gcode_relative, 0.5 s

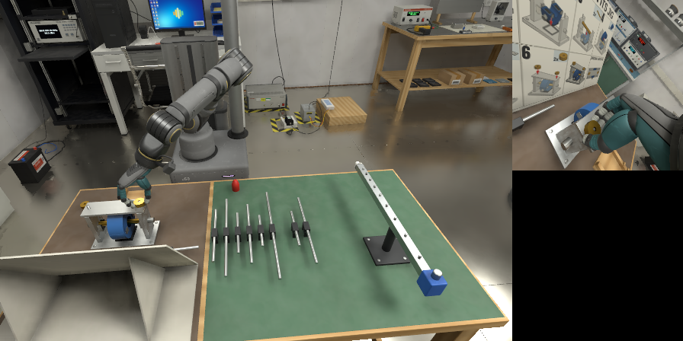R 446 -109 132, 0 0 -100, 26 -96 0, 21, tips 13 22 105, 18 56 105, 4 56 105. Base. Camera 1022 160 637, -80 5 -60, 9 100 -2

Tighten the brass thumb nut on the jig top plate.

G91 G1 X0.3 Y-1.1 Z-0.5 A-0.2 B0.1 C-36.4 S22.5
M100 (thumb) -0.4 -10.4 2.1
M100 (index) 0.6 7.2 1.7
M100 (middle) 0.2 7.0 2.4
